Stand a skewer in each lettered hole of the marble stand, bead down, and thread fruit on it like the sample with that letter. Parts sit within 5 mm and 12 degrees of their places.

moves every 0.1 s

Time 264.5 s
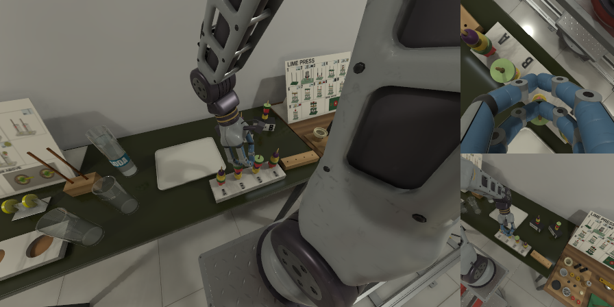C548 R512593324534593485460500408000t518495647i518506647m482507646r482497646e526466279 E479548

Ri500483492
R501500500
Rt500510495i500484492
R502500499r500513493
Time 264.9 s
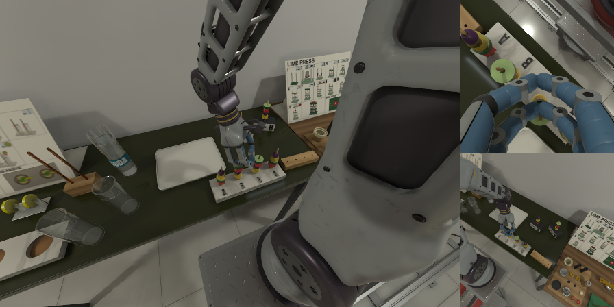C548 R512593324534593485460500408000t518495647i518506647m482507646r482497646e526466279 E479548

hold
Rt500511495r500514493
Ri500483492
hold
Rt500510495i500484492
Rr500513493
hold
Rt500511495r500514493
Ri500483492
hold
R500499500t500510495i500484492
R500495501r500513493
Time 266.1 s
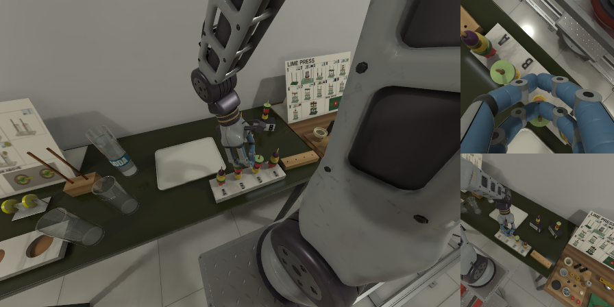C548 R513593324534593485460500408000t518495647i518506647m482507646r482496646e526466279 E479548

R500489501
R497483498r500514493
R492481495500499500500t500511495i500483492
R483487489500497500500
